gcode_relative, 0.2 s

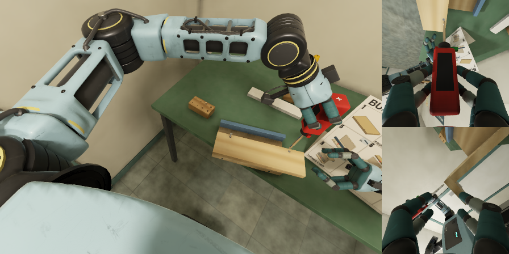R 460 -238 199, -6 100 1, -69 -4 -73, 49, tips 18 -32 131, 19 32 131, -19 32 131, -19 -32 131. L 475 -137 361, 18 -70 -69, 96 27 -2, 35, tips 19 24 129, 19 -27 130, -19 -27 130, -19 23 130. Base. Head 27 56. Camera 118 30 674, 49 25 -83, 45 -89 0

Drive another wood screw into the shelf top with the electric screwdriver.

T1 G91 G1 X-6.3 Y0.2 Z-6.0 A0.2 B-8.2 C-1.3 S48.6
T2 G91 G1 X0.0 Y0.0 Z0.0 A0.0 B0.0 C0.0 S19.2
